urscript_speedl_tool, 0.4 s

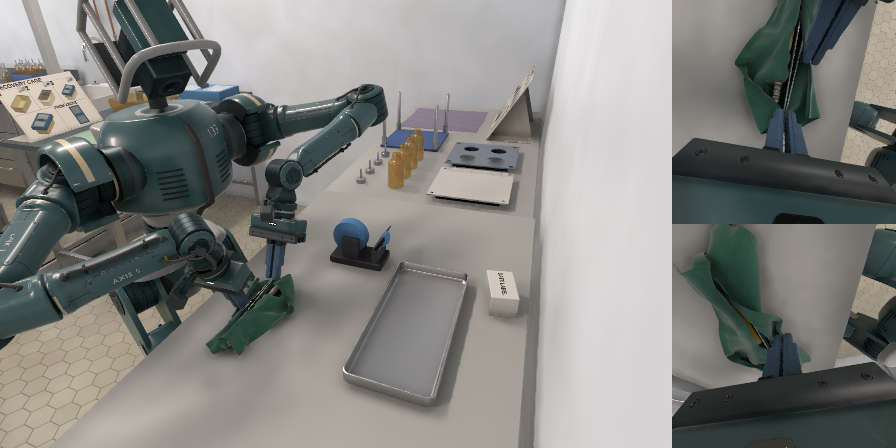R -216 530 675, 16 92 35, -91 0 40, 2. L -158 520 755, -17 91 -37, -91 0 40, 4. Base. Camera 1440, -2 48 88, 100 5 0

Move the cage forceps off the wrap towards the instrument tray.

speedl(in_tool([0.000, 0.000, 0.000, 0.00, 0.00, 0.00]), a=5) # right
rq_move(248) # right
speedl(in_tool([-0.023, -0.001, -0.010, 0.01, -0.03, 0.00]), a=5) # left
rq_move(251) # left
set_base([0.000, 0.000, 0.000])
